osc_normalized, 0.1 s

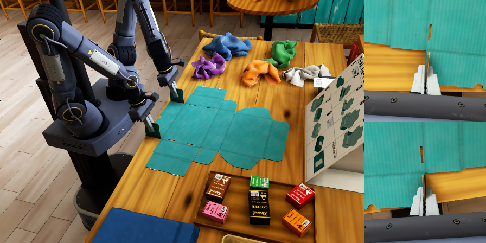R 345 -117 49, 28 -1 -96, -1 -100 0, 2. L 350 132 48, 27 1 -96, -1 -100 -1, 2. Base. Camera 842 -902 808, -33 71 -63, 93 35 -9

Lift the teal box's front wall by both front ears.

[0.035, -0.005, 0.010, -0.004, 0.086, 0.002, 1.00, 0.025, -0.001, 0.011, 0.003, 0.089, 0.003, 1.00, 0.000, 0.000, 0.000]
